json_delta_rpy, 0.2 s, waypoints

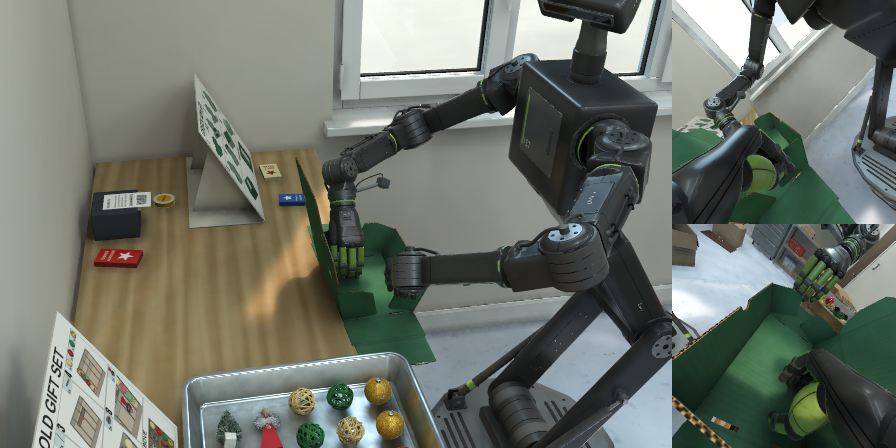R 473 -72 817, 0 1 -100, 1 100 1, 43, tips 15 17 124, 21 75 126, 4 75 125, -13 76 122, -28 78 110. L 397 143 880, -6 -26 -96, 25 93 -27, 0, tips 14 -57 119, 21 -48 125, 4 -49 124, -13 -51 121, -28 -53 110. Base. Camera 805 1357 1791, -17 -85 -51, -98 19 2

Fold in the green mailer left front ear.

{"right": {"position": {"x": -2.3, "y": -2.0, "z": -11.8}, "rotation": {"roll": -0.4, "pitch": 0.2, "yaw": 0.2}, "grip": 0.44, "thumb": {"thumb_x": -1.1, "thumb_y": 2.0, "thumb_z": 0.1}, "index": {"index_x": 0.0, "index_y": 3.0, "index_z": 0.0}, "middle": {"middle_x": 0.0, "middle_y": 0.1, "middle_z": 0.0}, "ring": {"ring_x": 0.0, "ring_y": 0.0, "ring_z": -0.7}, "little": {"little_x": 0.3, "little_y": -0.6, "little_z": -0.1}}, "left": {"position": {"x": 2.4, "y": 0.4, "z": 15.7}, "rotation": {"roll": 3.7, "pitch": -0.7, "yaw": -6.5}, "thumb": {"thumb_x": 4.0, "thumb_y": -8.0, "thumb_z": -4.0}, "index": {"index_x": -2.0, "index_y": 10.0, "index_z": -5.0}, "middle": {"middle_x": 1.0, "middle_y": 3.0, "middle_z": -2.0}, "ring": {"ring_x": 0.0, "ring_y": -0.4, "ring_z": 0.0}, "little": {"little_x": 0.0, "little_y": -0.1, "little_z": 0.0}}}
